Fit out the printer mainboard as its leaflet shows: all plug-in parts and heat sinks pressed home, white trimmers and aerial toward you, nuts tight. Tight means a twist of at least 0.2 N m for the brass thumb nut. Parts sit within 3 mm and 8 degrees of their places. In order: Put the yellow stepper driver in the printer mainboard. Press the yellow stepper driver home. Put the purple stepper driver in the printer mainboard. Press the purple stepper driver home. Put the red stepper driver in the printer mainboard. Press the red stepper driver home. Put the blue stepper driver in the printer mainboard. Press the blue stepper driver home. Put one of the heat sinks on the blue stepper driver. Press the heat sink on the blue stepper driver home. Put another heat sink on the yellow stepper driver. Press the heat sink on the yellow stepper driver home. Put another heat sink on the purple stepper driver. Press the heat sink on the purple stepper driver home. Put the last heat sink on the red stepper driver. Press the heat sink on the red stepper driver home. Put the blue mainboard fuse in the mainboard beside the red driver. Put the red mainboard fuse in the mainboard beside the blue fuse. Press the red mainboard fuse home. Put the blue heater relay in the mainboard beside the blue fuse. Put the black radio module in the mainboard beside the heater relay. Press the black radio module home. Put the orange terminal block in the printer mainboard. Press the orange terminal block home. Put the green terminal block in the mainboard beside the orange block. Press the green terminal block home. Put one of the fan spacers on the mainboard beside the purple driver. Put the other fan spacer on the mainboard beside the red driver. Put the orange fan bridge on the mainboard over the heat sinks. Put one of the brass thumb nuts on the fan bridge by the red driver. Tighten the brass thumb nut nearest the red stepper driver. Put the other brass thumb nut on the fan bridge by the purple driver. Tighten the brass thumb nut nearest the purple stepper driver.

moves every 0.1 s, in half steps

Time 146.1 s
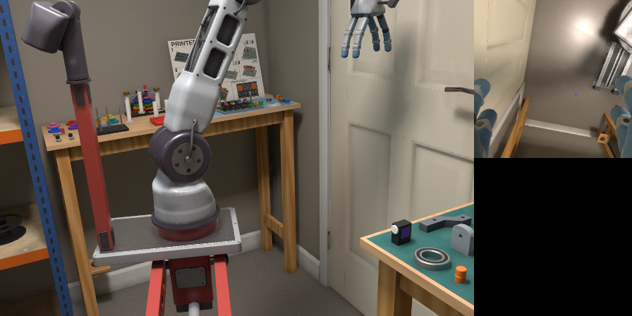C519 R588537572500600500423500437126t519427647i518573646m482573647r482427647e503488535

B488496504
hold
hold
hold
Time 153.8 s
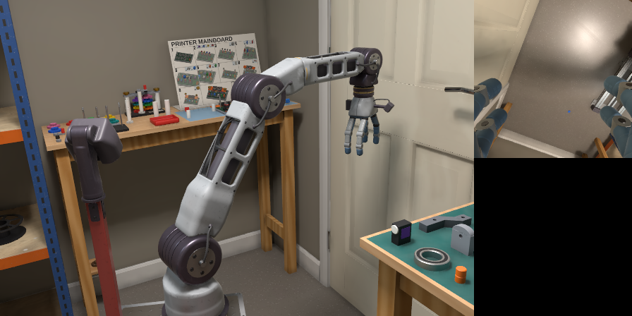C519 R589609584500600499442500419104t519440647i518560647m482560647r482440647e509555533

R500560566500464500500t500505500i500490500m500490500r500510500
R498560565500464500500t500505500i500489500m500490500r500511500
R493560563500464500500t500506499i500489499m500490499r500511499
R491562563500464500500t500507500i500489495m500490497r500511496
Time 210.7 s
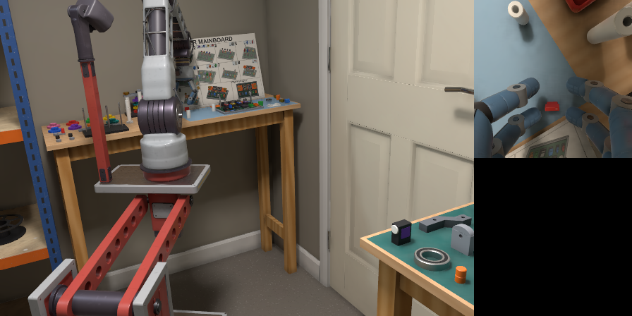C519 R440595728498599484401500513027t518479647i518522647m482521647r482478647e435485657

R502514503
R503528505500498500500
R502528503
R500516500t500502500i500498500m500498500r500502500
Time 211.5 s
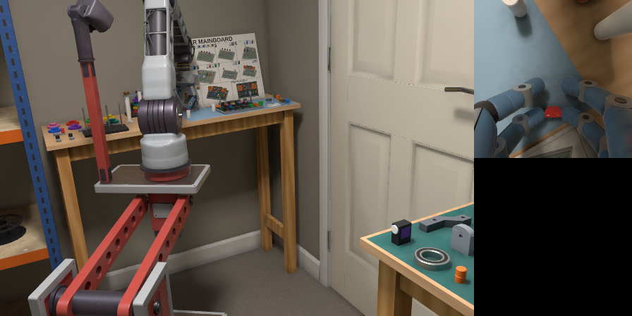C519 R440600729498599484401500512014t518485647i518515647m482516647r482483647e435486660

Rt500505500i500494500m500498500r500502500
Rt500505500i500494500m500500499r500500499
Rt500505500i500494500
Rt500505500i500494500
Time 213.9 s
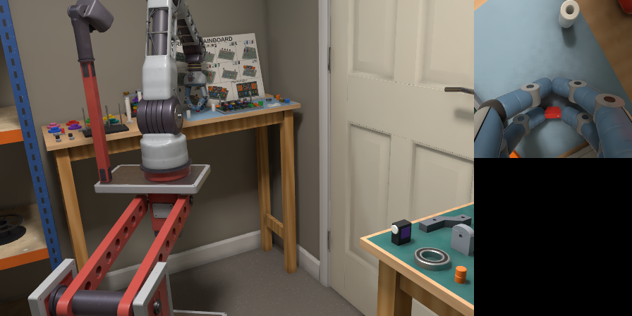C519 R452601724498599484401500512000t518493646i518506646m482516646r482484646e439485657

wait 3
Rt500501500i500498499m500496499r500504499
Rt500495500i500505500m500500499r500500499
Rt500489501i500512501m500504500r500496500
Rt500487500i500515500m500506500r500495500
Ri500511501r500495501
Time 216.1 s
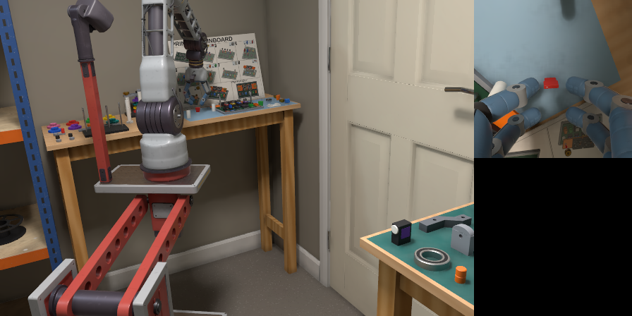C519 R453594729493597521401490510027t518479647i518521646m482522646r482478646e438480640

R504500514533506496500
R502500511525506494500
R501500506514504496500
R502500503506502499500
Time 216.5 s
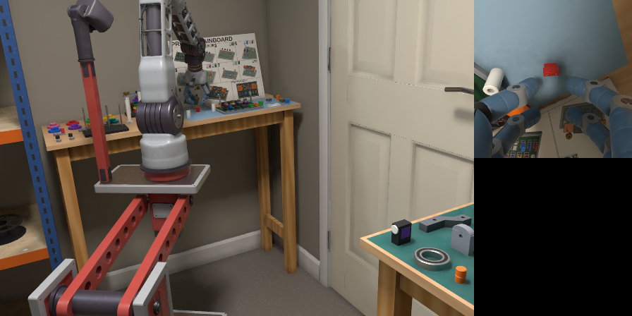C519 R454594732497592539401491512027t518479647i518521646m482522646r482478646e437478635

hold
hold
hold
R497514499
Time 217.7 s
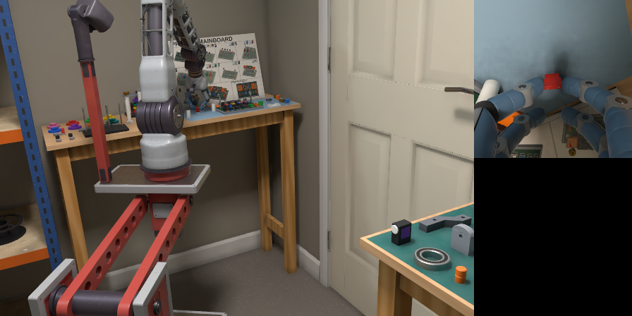C519 R454600732497592539401491512016t518485647i518517647m482515647r482485647e438479638

Rt500499500i500500499m500495500r500505500
R500498500i500500499m500495500r500505500
R500486500m500495500r500505500
R500470500m500495500r500505500
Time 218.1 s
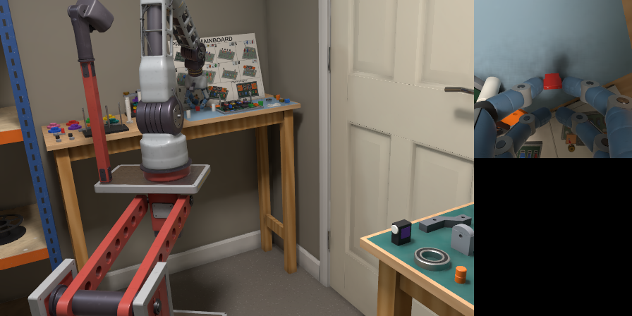C519 R454597732497592539401491512018t518483647i518517646m482509647r482491647e438479638

R503450498500508500500m500495500r500505500
R510440496497516502500t500503499i500498500m500498499r500502499
R521448492495524503500t500507498i500493498m500494497r500506497
R532468487493532504500t500510497i500488496m500489495r500511495
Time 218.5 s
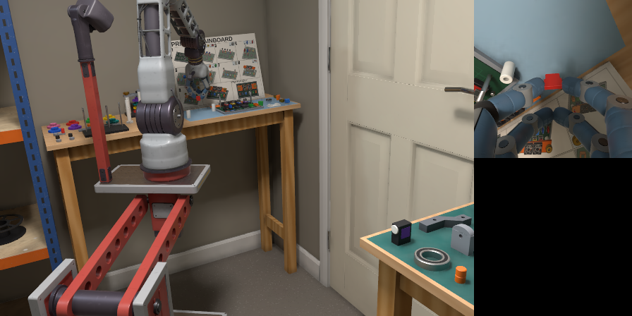C519 R457587730501593537404490526015t518485647i518517646m482506646r482494646e436478630

R539482483495536503500t500510496i500486495m500488494r500512494
R543492483494536501500i500485494m500488494r500512494
R543498483496536500500
R543500483497536499500
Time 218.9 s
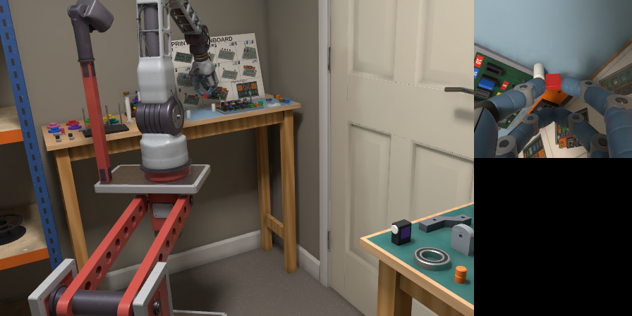C519 R466585726509594533415490552014t518486646i518516646m482506646r482494646e436478629

R542500481497536499500i500486495
R542500481499536498500
R541500482500536496500
R541502482500536496500
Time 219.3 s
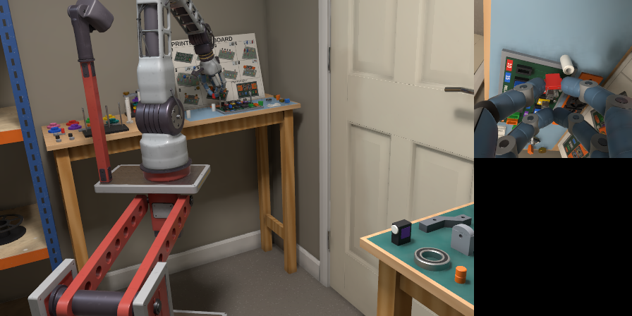C519 R476585722519594528432492573014t518486646i518516646m482506646r482494646e436477628

R542506484502536496500
R539510483504536495500
R532518487503534493500
R524528490504530495500
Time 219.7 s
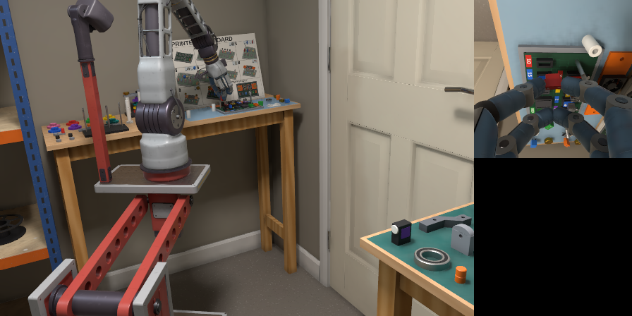C519 R484588719529593524452492588014t518486646i518516646m482506646r482494646e437478630

R515532493502520496500
R509530495501510497500
R503518501
hold
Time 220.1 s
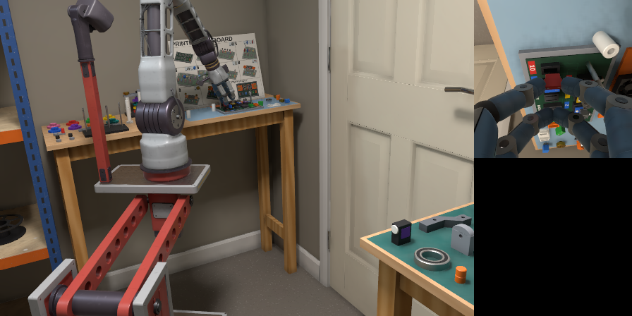C519 R486593718532592523459492591014t518486646i518516646m482506646r482494646e439478633

R500500500
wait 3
R500506500t500512495i500481492m500484492r500516492
R502512499500498500500t500513495i500480492m500482491r500518491
R502512499
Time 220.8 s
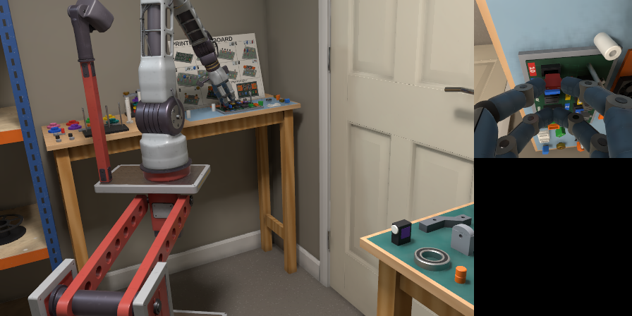C519 R486594718532592523458492590014t518486646i518515646m482505646r482495646e439478634

R500506500
R500504500
R500506500
hold
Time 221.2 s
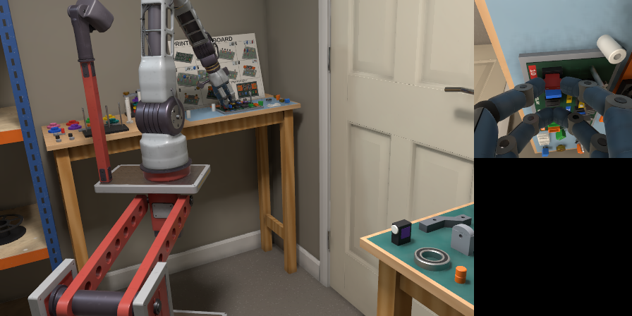C519 R486596718532592523458492590014t518486647i518515646m482505646r482495646e439479635

Rt500514494
hold
hold
R501504502t500520490i500473487m500475485r500525485
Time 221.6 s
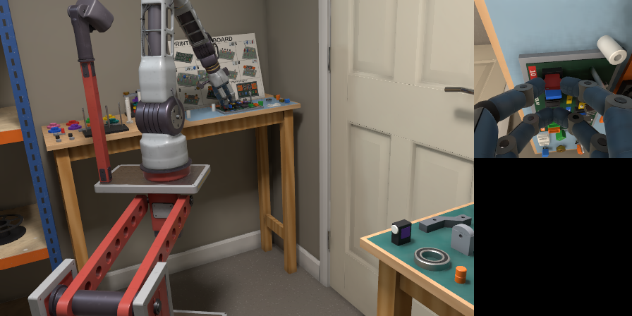C519 R486596718532592523458492590014t518486647i518515646m482505646r482495646e439479635

R501508502t500521489i500471485m500473483r500527483
R501510502t500522489
R500510500m500473483r500527483
Rt501521490
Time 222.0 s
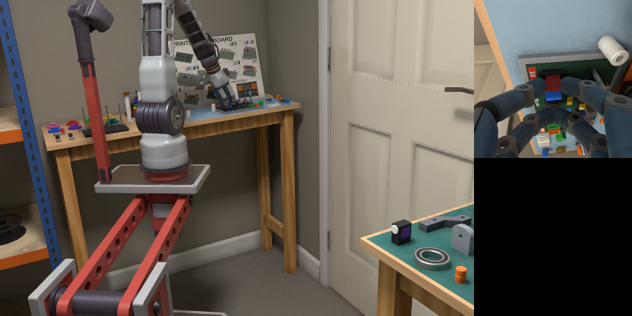C519 R486597718532592523458492590013t518486646i518515646m482505645r482495645e440479635

hold
hold
R501512502t500524487i500467481m500469479r500531479
R501518502t500525487i500466481m500468478r500532478
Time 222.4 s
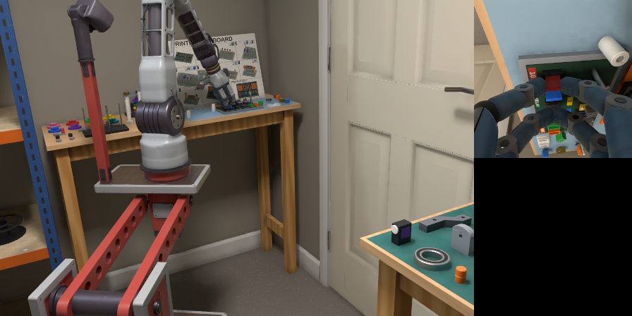C519 R486597718531592523458492590012t518486646i518515645m482505645r482495645e440479636

R501522502
R498522501
R500518500
hold
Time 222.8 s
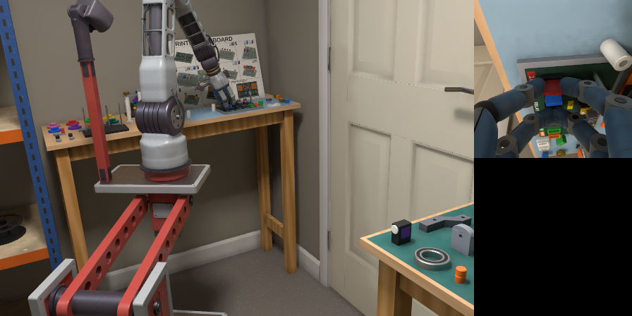C519 R486598718531592523458491590012t518486646i518514645m482505645r482495645e440479637

hold
R500508500t500520491i500474488m500475485r500525485
R500500500t500507498i500490497m500491496r500509496
Rt500499500i500499500m500500501r500500501
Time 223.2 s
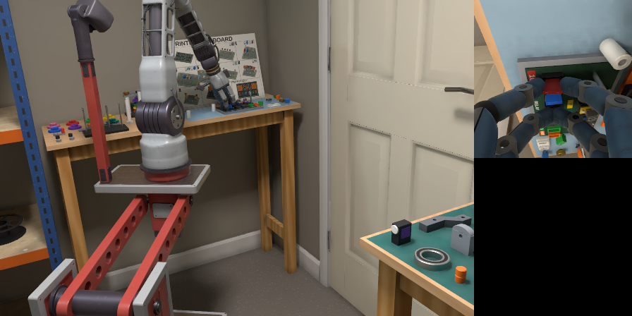C519 R486598718531592523458492590014t518485647i518515645m482506646r482494646e440479636

Ri500500499m500501500r500499500
Rt500500499i500500499
R500502500i500501500m500500499r500500499
Rt500498499i500502500m500502499r500498499
Rt500494500i500507501m500508500r500492500
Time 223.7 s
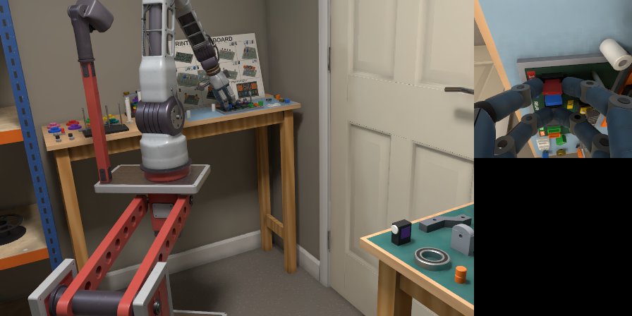C519 R486598718532592523458492590018t518483646i518517645m482508646r482492646e440479637

Rt501493500i500508501m500512500r500488500
Rt501496501i500505501m500511501r500490501
Rt500500501i500501501r500493501
Rt500503501
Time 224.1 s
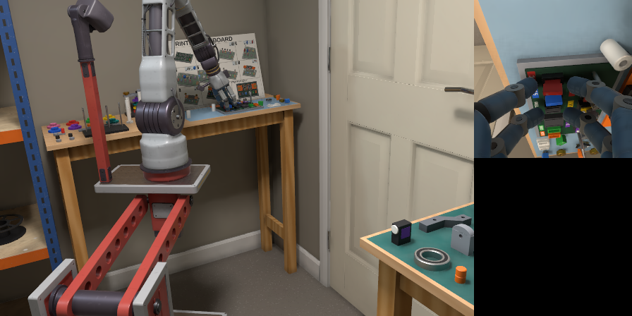C519 R486598718532592523458492590030t519477647i518523646m482519646r482481646e440479637

hold
hold
Rt500500499
hold
R500496500
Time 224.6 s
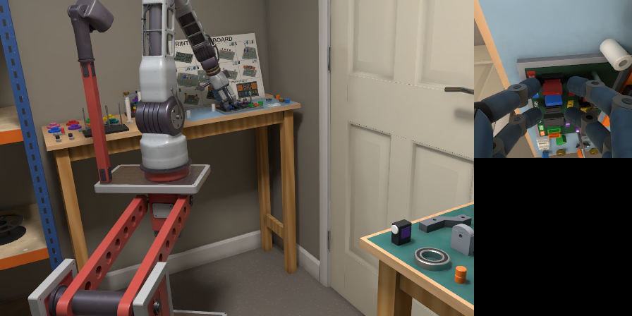C519 R486598718532592523458492590027t518480646i518523647m482520646r482480647e440479637

R499474498
R499456498t500501500i500498500m500499500r500502500
R499468498t500504500i500495500m500495500r500505500
Ri500495500
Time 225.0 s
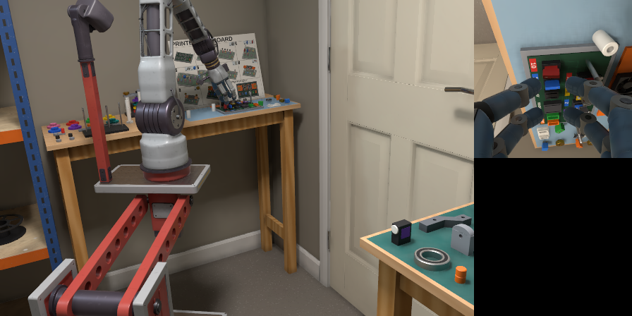C519 R486592718532592523458492590022t518482646i518520647m482518646r482483647e438478632

R500502500t500504500i500495500m500495500r500505500
R500504500t500504500i500495500m500495500r500505500
R500504500t500504500i500495500m500495500r500505500
R500504500t500504500i500495500m500495500r500505500
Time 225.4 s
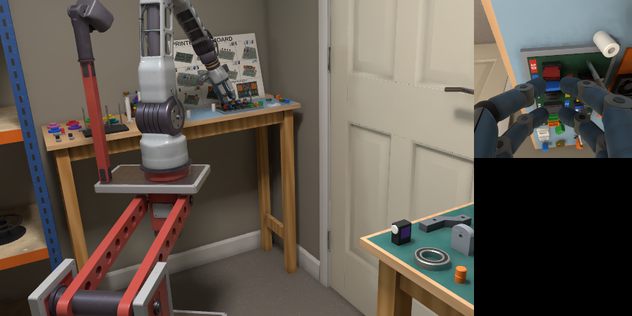C519 R486592718532592523458492590011t518487646i518514647m482512647r482488647e439478633

Rt500504500i500494500m500495500r500505500
R500504500t500504500i500494500m500495500r500505500
Rt500504500i500494500m500495500r500505500
R500504500t500504501i500494500m500496500r500504500
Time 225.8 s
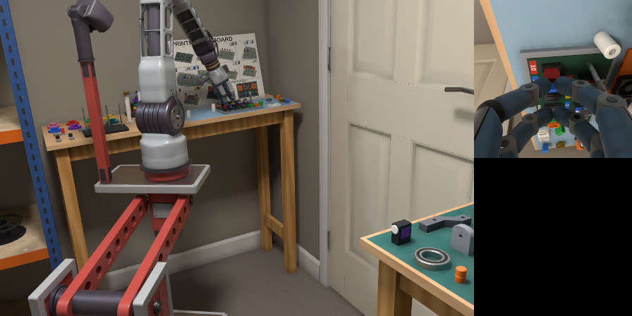C519 R486593718532592523458492590002t518491647i518510648m482507647r482493647e439478633

R499510503t500504500i500499499
R500518504t500505498i500490495m500492496r500509496
R501524506t500516491i500474485m500476486r500524486
R504528507t501525484i500461473m500464474r500537473
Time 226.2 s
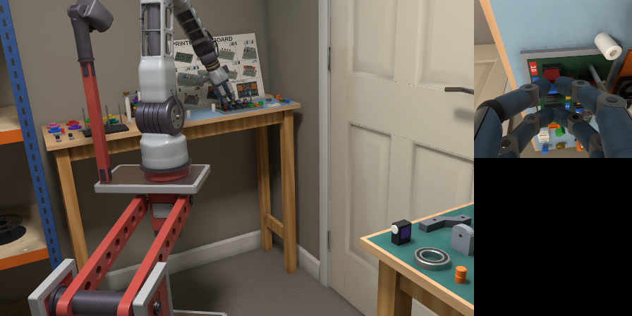C519 R486594718531592523458492590002t518491646i518509647m482505646r482495646e439478634

R503530505t501529482i500458469m500461470r500539470
R504528502i500459470m500462471
R502506496t500520488i500460472
R500496493m500463472r500538471
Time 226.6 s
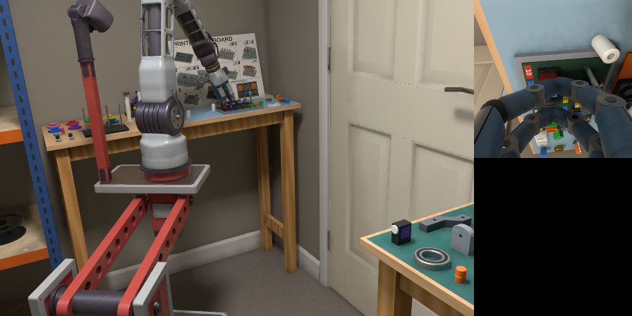C519 R485595719531592524458491590000t518498643i518507646m482505646r482495646e439479635

R501496494t500512493i500470482m500472482r500528481
Rt500497500i500491494m500494495r500506494
R501500497t500486503i500507500m500510500r500490500
Rt500486503i500509500m500512501r500488501
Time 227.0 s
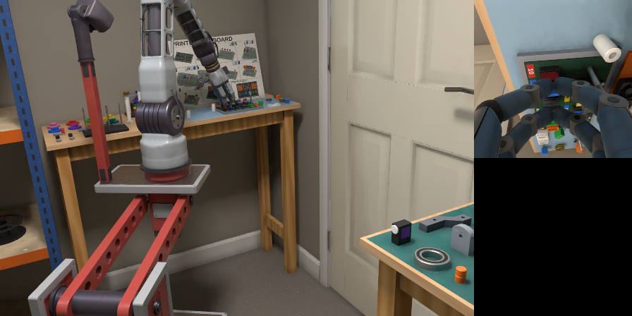C519 R485595718531592523458491590002t518491644i518510645m482509645r482491645e439479634

Rt500488503i500509501r500490502
Rt500493502
Rt500498501
R500496500
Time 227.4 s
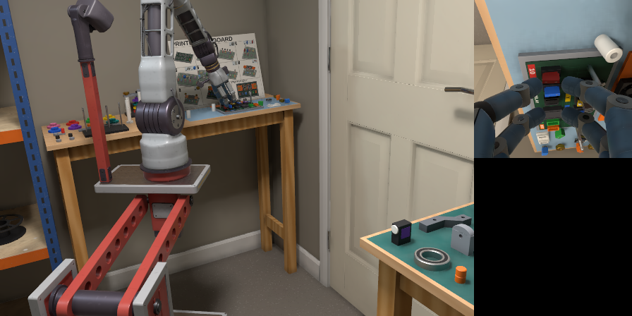C519 R486595718532592523458492590019t518482647i518517647m482517646r482483647e439478634

R500484500t500501500
R500472500
R500480500
R500494500
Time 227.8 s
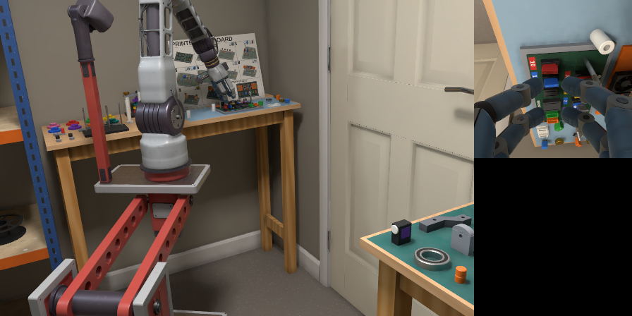C519 R486591718532592523458492590019t518483647i518517647m482517646r482483647e438478632

hold
hold
R502508499t500504500i500497500m500497500r500503500
R502516499t500505500i500495500m500495500r500505500
R502516499t500505500r500505500
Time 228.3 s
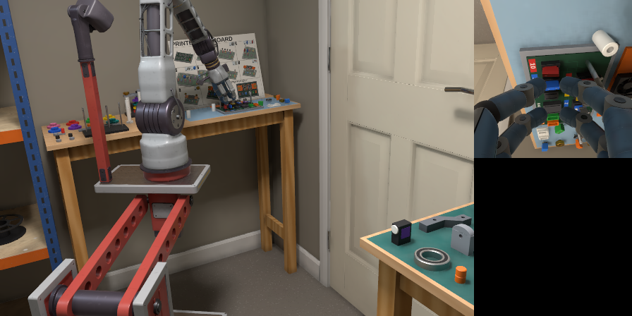C519 R486593718532592523458492590011t518487647i518514647m482514647r482486647e439478633

R500508500t500505500i500495500m500495500r500505500
R500504500t500505500i500495500m500495500r500505500
Rt500505500i500495500m500495500r500505500
R500504500t500505500i500495500m500495500r500505500
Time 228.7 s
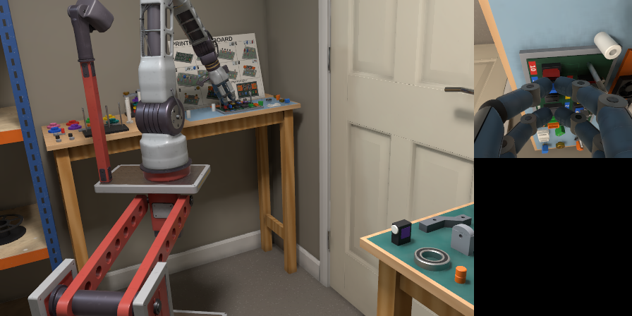C519 R486593718532592523458492590000t518493647i518509647m482508647r482492647e439478633

R500504500i500495500m500495500r500505500
R501508502t500507497i500489495m500489495r500511495
R501514502t500518490i500474485m500474485r500526485
R502520503t500527482i500462473m500463473r500538472
